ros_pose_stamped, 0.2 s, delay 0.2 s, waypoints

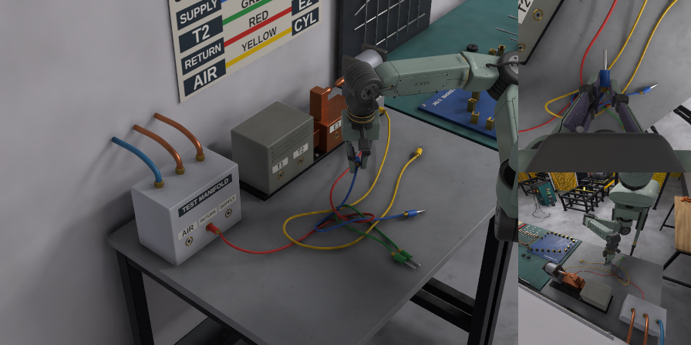R 649 -14 933, 10 -13 -99, -75 -66 1, 14. Base. Camera -209 1254 2048, 55 -59 -60, -75 -66 -4
pose: {position: {x: 0.6488, y: -0.0141, z: 0.9334}, orientation: {x: 0.908, y: -0.410, z: 0.074, w: 0.036}}
gripper: {position: 0.0142}
base: {forward: 0.0000, left: 0.0000, turn_left: 0.000}

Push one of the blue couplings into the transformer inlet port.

pose: {position: {x: 0.6947, y: 0.0397, z: 0.8934}, orientation: {x: 0.983, y: -0.154, z: 0.103, w: 0.014}}
gripper: {position: 0.0000}
base: {forward: 0.0002, left: -0.0003, turn_left: 0.000}
